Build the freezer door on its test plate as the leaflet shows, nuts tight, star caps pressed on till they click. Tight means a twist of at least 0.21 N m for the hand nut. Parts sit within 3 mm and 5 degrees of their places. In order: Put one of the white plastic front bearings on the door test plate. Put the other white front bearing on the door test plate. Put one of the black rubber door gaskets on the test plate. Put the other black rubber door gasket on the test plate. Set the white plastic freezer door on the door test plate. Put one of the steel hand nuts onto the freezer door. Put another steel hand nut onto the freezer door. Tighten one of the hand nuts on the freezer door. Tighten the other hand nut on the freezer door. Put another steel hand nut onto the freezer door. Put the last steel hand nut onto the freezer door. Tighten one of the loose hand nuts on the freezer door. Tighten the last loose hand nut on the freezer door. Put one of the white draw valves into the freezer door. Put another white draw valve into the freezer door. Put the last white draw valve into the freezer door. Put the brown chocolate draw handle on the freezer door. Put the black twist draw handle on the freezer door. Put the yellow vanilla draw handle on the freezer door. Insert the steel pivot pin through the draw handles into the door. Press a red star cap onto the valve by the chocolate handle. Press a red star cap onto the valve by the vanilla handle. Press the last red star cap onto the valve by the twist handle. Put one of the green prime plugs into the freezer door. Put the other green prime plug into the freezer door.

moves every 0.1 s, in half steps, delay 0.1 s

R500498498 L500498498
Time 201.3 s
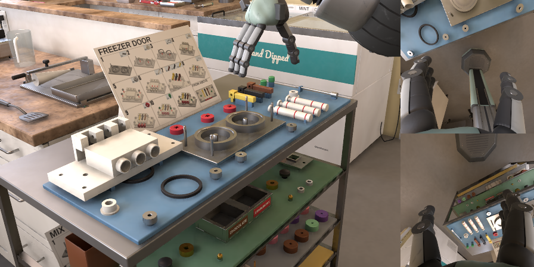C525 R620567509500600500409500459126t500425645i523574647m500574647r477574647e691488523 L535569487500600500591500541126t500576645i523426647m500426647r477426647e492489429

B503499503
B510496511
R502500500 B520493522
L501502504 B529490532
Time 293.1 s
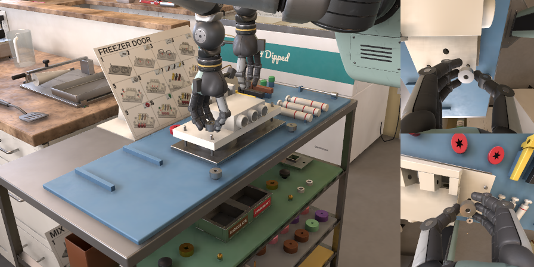C525 R532605569500600500529500596024t500479645i523516646m500521647r477516646e595495588 L504615510500600500569500427024t500520644i523482645m500478646r477482645e474514450

R511514550500420500500e509504506
R508528539500436500500e498506502
R505536522502462500500
R503536505502486500500
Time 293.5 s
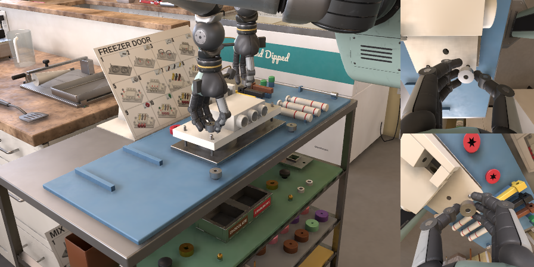C525 R534610579500600500475500597024t500479645i523516646m500521647r477516646e595496589 L504615510500600500569500428024t500520644i523482645m500478646r477482645e474514450

R500524498
R502514498500500500500
hold
R502500498
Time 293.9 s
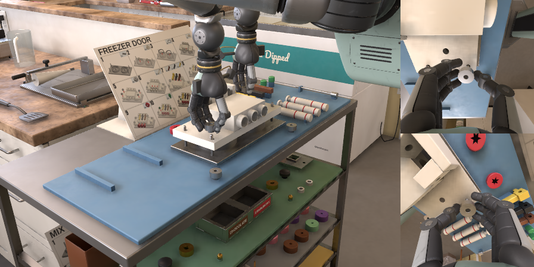C525 R533616580500600500472500596024t500479645i523516646m500521647r477516646e594499589 L503615510500600500569500428024t500520644i523482645m500478646r477482645e474514450

hold
hold
Ri500499500m500492498r500499500
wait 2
R501498496 L501500496
hold
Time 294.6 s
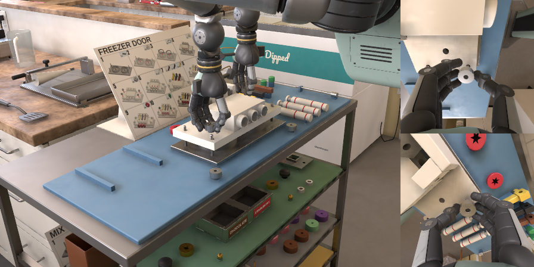C525 R533616580500600500472500596024t500479645i523515646m500521647r477515646e594499589 L503615510500600500569500428024t500520644i523482645m500478646r477482645e474515450

hold
hold
R502500498504492501500 L505502497506506501500
R504504499508488502500 L507506495512508503500
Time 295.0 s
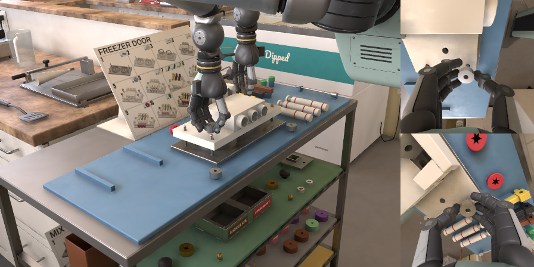C525 R533616579500600501471499596024t500479645i523515646m500521647r477515646e594499589 L503616510500600500569500427024t500520644i523482645m500478646r477482645e474515450

R505510497508492502500 L506510493508506502500
R503512497 L503512495
R502512498 L502512498
R502510500 L502510498
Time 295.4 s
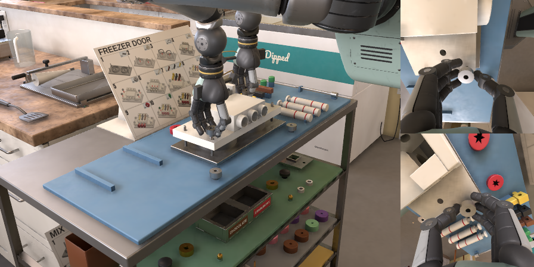C525 R534618579499600505466495594024t500479645i523515646m500521647r477515646e592500588 L504619509499600505566504425024t500520644i523482645m500478646r477482645e473517447

R502504500 Lt500497500m500506498
hold
hold
Lm500507498r500501500
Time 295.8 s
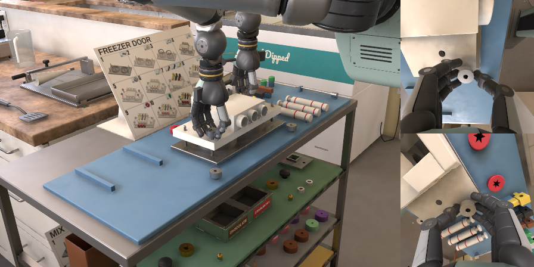C525 R534619579499600505466495594024t500479645i523515646m500521647r477515646e592500589 L504619509499600505566504425024t500519644i523482645m500478646r477482645e473517447

R502498498500508500500 L502500498500508500500i500501500m500508498
R502498498500550500500 L502500498500550502500
R500498498500594500500 L501498496500594502500e500486498
R500498498500612500500 L501498496500612500500
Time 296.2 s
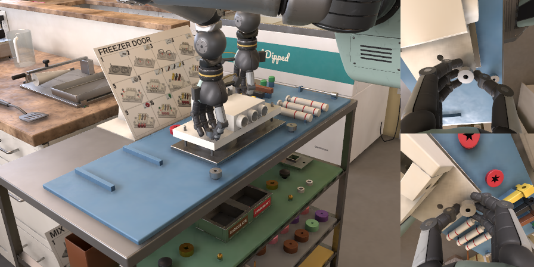C525 R533619579501600505503495600024t500479645i523515646m500521647r477515646e592503590 L504619509500600505534505406024t500519644i523483645m500478646r477483645e473516447

R500498498500618502500t500505499m500491497 L501500496500618500500e505482507
R500498498500620500500 L501500496500620500500
R500498498500616500500 L500498498500618500500
R500498498500618500500 L500498498500618500500e508480518
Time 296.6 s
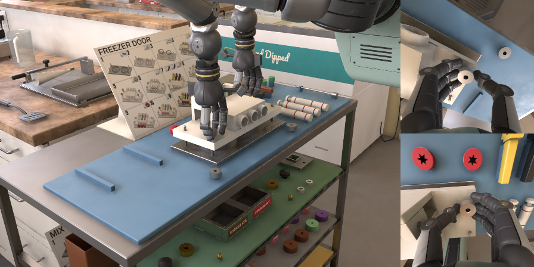C525 R533619580504600502580496560024t500479645i523515646m500521647r477515646e594510592 L503619509504600503448504415024t500519645i523483645m500478646r477483645e473512448

R500498498500618500500 L500500498500618502500t500497499
R502498498500618500500e506524508 L502498498500618502500
R502498500500618500500 L502498498500618500500
R502498498500618500500 L500500498500618500500e514478530
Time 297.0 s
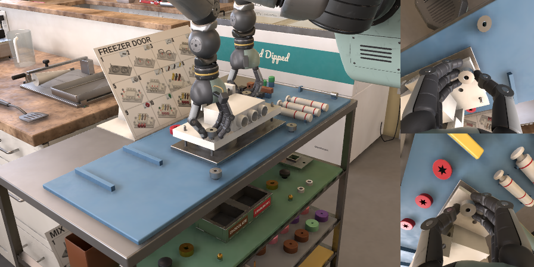C525 R533619580504600498599496486024t500479645i523515646m500521647r477515646e595514594 L503619509504600499403504477024t500520645i523483645m500479646r477483645e475508451

R502498498500616500500 L500500500500616502500
R502498500500618500500e511510507 L502498500500618502500
R502498498500618500500 L504498501500618500500e507496516
R502498498500618500500 L504498499500618500500
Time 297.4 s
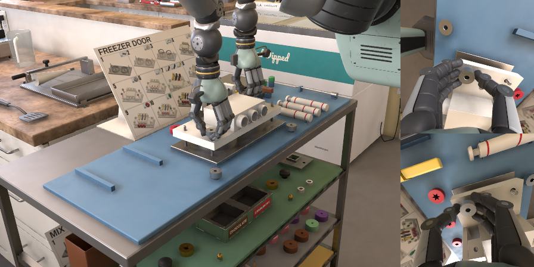C525 R533619580501600496541496409024t500479645i523515646m500521647r477515646e600520597 L503619509501600496428503569024t500521645i523483645m500479646r477483645e478503457

R502498498500618500500e513524507 L504500499500620500500e505498513
R502498498500618500500 L504500499500618502500t500494498m500505499e504502511
R502498498500618500500 L504498499500618500500
R502498498500616500500e505508503 L504500499500618500500e500504502
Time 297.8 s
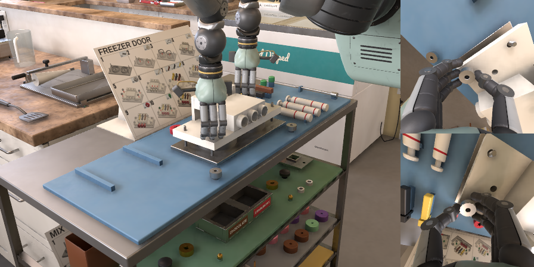C525 R534619580497600497454496411024t500479645i523515646m500521647r477515646e603525598 L503619510497600497510503599024t500521645i523483645m500479646r477483645e479502459

R502498498500614500500e500496500 L507500497500614500500
R502498498500616500500 L505500497500616500500e498504498
R500498498500616502500 L505500497500616502500t500495499e492514490
R500498498500616502500e496508499 L505500495500616502500
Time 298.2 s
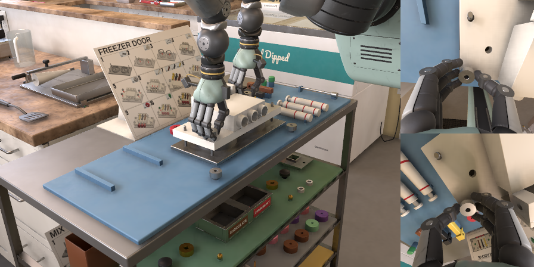C525 R534619580495600500402495478024t500479645i523515646m500521647r477515646e604526599 L504620510495600500583504556024t500520645i523483645m500479647r477483645e479503458

R502498498500614500500e491498496 L503500495500612500500m500507498
R502498498500612500500e483488494 L503500495500612500500e501494494
R502498498500610500500m500492498e483492492 L503500495500610500500t500496499m500506498e502490492
R502498498500578500500t500502499m500496499 L501500494500578500500t500499499m500503499
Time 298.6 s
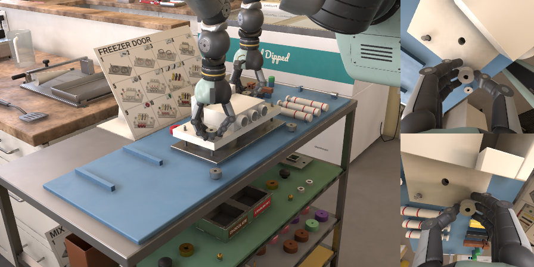C525 R534619580496600503414495551024t500479645i523515646m500520647r477515646e603525598 L504620510496600503599505484024t500520645i523483645m500478647r477483645e479501457

R502498498500534500500t500500499m500501500e491494496 L501500496500532500500t500501500m500501500e500498498
Rt500499500i500501500r500501500 L502498498500506500500i500499500m500500501r500499500
Rm500501500 L502498498t500501500m500499500
Rt500499500i500502500m500501500r500502500 Lt500502500i500498500r500498500
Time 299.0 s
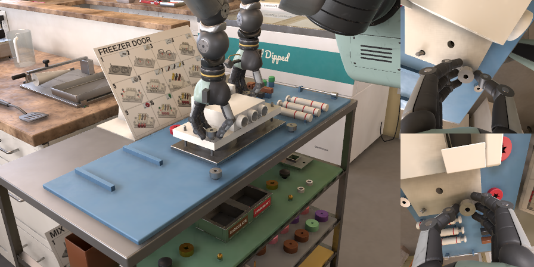C525 R534619580497600504430495571027t500477645i523516646m500522647r477516646e602524598 L504620509497600504592505460027t500521645i523482645m500476647r477482645e479499456

Rt500498500i500503500m500502500r500503500 Lt500503500i500497500m500499499r500497500
Rt500494500i500507500m500505500r500507500 Lt500504500i500496500m500496499r500495500
Rt500495500i500508501r500508501 Lm500496500
Rt500497500m500502500 Lt500503500i500497500m500498500r500497500
Rm500500499 Li500497501m500501500r500497501
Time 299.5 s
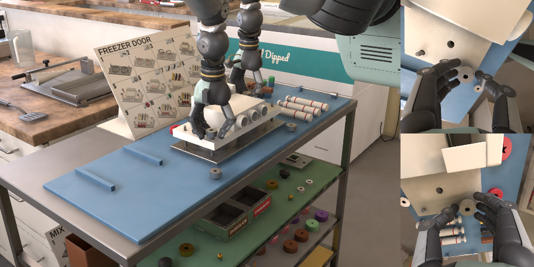C525 R534619580497600504429495571036t500473645i523523646m500526647r477523646e602523598 L504620509497600504592504461034t500525645i523479645m500473646r477478645e479499456

Lt500502500i500497501
Ri500501500r500501500 Lr500498501
hold
R500498498500498500500e493492496 Li500499500r500499500
R502498498500464500500e491482494 L500498498500464500500
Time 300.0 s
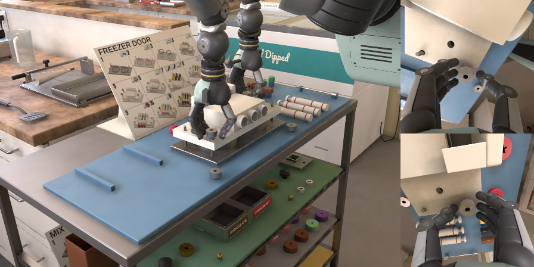C525 R534619580497600504429495571036t500472645i523525647m500526646r477525647e601523598 L504620509497600504592504461035t500527645i523476646m500474646r477475647e479499456

R502498498498416498500 L500498500498416498500
R502498498497390497500 L500500500499390496500
R500498500498384498500e489476493 L500500498499384496500e492524498
R500498500501382496500 L500498498499382496500
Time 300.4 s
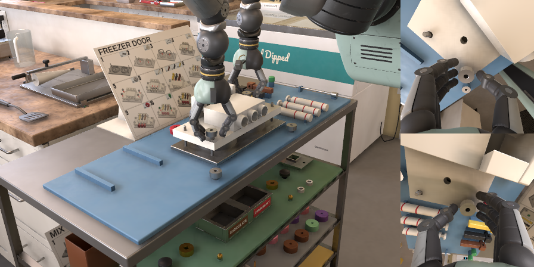C525 R534619580498600500401498515036t500472645i523525647m500526646r477525647e601518597 L504620509497600501597502523035t500527645i523475646m500474646r477475646e478503456

R500496498501382496500 L498496498501380496500
R501498496500382498500 L501498496501382496500e492520488
R500498498500382498500 L502500498500382498500
R502498498500382500500 L502500498500384500500
